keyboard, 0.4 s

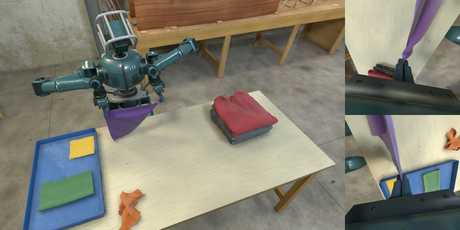R -391 856 877, 6 98 -17, 33 -18 -93, 2. L -63 837 993, 29 95 -8, -32 18 93, 2. Base. Camera 1938, 0 70 71, 100 0 0

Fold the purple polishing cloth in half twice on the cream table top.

R> d18 r28 w1 k1 j2 x2 L> a6 f29 s8 k2 e1 j13 x2
